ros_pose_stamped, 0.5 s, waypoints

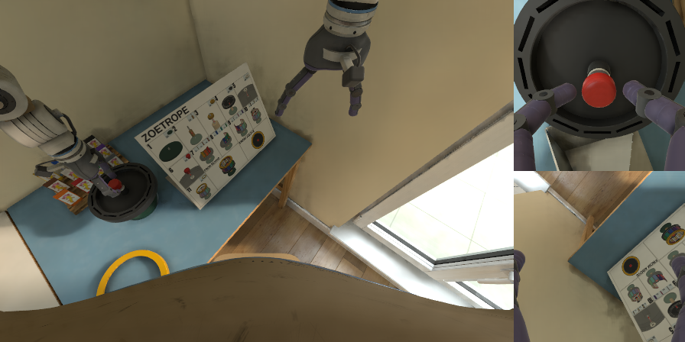R 392 -118 1104, 0 0 -100, 0 100 0, 126, tips 0 -74 146, 0 74 147. L 343 403 880, 0 0 -100, 87 50 0, 41, tips 0 29 146, 0 -28 146. Base. Camera 87 2 1388, 50 0 -86, 0 -100 0
right_pose: {position: {x: 0.3916, y: -0.1180, z: 1.1035}, orientation: {x: 0.000, y: -1.000, z: 0.001, w: 0.001}}
right_gripper: {position: 0.1261}
right_thumb: {thumb_x: 0.0000, thumb_y: -0.0744, thumb_z: 0.1461}
right_index: {index_x: 0.0000, index_y: 0.0737, index_z: 0.1467}
left_pose: {position: {x: 0.3434, y: 0.4028, z: 0.8802}, orientation: {x: -0.502, y: -0.865, z: -0.001, w: 0.001}}
left_gripper: {position: 0.0409}
left_thumb: {thumb_x: 0.0000, thumb_y: 0.0292, thumb_z: 0.1457}
left_index: {index_x: 0.0000, index_y: -0.0283, index_z: 0.1464}
base: {forward: 0.0000, left: 0.0000, turn_left: 0.000}

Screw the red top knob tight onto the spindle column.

right_pose: {position: {x: 0.3918, y: -0.1179, z: 1.1035}, orientation: {x: 0.000, y: -1.000, z: 0.002, w: 0.001}}
right_index: {index_x: 0.0000, index_y: 0.0736, index_z: 0.1468}
left_pose: {position: {x: 0.3429, y: 0.4026, z: 0.8796}, orientation: {x: -0.012, y: -1.000, z: 0.000, w: 0.001}}
left_gripper: {position: 0.0312}
left_thumb: {thumb_x: 0.0000, thumb_y: 0.0242, thumb_z: 0.1457}
left_index: {index_x: 0.0000, index_y: -0.0233, index_z: 0.1464}
